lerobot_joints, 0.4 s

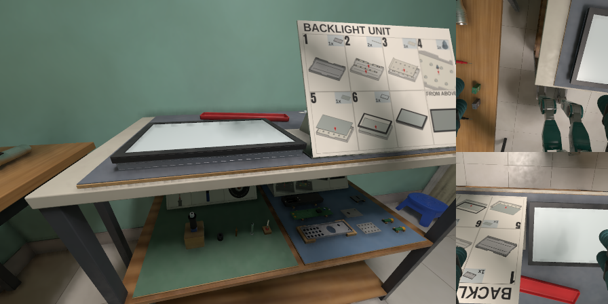R joints 121 77 -58 100 -65 115 148, 442 -245 1145, 0 0 -100, 0 100 0, 126, tips 0 -75 146, 12 74 147, -12 74 147. L joints 123 65 -64 75 -77 115 -48, 544 246 1137, 0 0 -100, 0 -100 0, 126, tips 0 75 145, 12 -74 147, -12 -74 147. Torso joints 417. Base. Head -14 26. Camera 189 -23 980, 87 -22 -44, -25 -97 0
{"right_j1.pos": 121.0, "right_j2.pos": 76.8, "right_j3.pos": -58.0, "right_j4.pos": 99.5, "right_j5.pos": -65.2, "right_j6.pos": 115.2, "right_j7.pos": 148.4, "right_grip.pos": 100, "right_thumb_x.pos": 0.0, "right_thumb_y.pos": -74.9, "right_thumb_z.pos": 145.6, "right_index_x.pos": 11.5, "right_index_y.pos": 73.6, "right_index_z.pos": 146.7, "right_middle_x.pos": -11.5, "right_middle_y.pos": 73.6, "right_middle_z.pos": 146.7, "left_j1.pos": 122.7, "left_j2.pos": 64.9, "left_j3.pos": -64.4, "left_j4.pos": 74.5, "left_j5.pos": -76.8, "left_j6.pos": 115.0, "left_j7.pos": -48.1, "left_grip.pos": 100, "left_thumb_x.pos": 0.0, "left_thumb_y.pos": 75.1, "left_thumb_z.pos": 145.4, "left_index_x.pos": 11.5, "left_index_y.pos": -74.1, "left_index_z.pos": 146.5, "left_middle_x.pos": -11.5, "left_middle_y.pos": -74.1, "left_middle_z.pos": 146.5, "t1.pos": 417.3, "forward.pos": 0.0, "left.pos": 0.0, "turn_left.pos": 0.0, "pan.pos": -14.2, "tilt.pos": 25.9}

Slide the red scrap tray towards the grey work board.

{"right_j1.pos": 121.0, "right_j2.pos": 76.9, "right_j3.pos": -58.0, "right_j4.pos": 99.6, "right_j5.pos": -65.2, "right_j6.pos": 115.3, "right_j7.pos": 148.5, "right_grip.pos": 100, "right_thumb_x.pos": 0.0, "right_thumb_y.pos": -74.9, "right_thumb_z.pos": 145.6, "right_index_x.pos": 11.5, "right_index_y.pos": 73.6, "right_index_z.pos": 146.8, "right_middle_x.pos": -11.5, "right_middle_y.pos": 73.6, "right_middle_z.pos": 146.8, "left_j1.pos": 122.7, "left_j2.pos": 64.9, "left_j3.pos": -64.4, "left_j4.pos": 74.7, "left_j5.pos": -76.7, "left_j6.pos": 115.0, "left_j7.pos": -48.0, "left_grip.pos": 100, "left_thumb_x.pos": 0.0, "left_thumb_y.pos": 75.1, "left_thumb_z.pos": 145.4, "left_index_x.pos": 11.5, "left_index_y.pos": -74.1, "left_index_z.pos": 146.5, "left_middle_x.pos": -11.5, "left_middle_y.pos": -74.1, "left_middle_z.pos": 146.5, "t1.pos": 417.3, "forward.pos": 85.2, "left.pos": 55.4, "turn_left.pos": -2.9, "pan.pos": -14.2, "tilt.pos": 25.9}
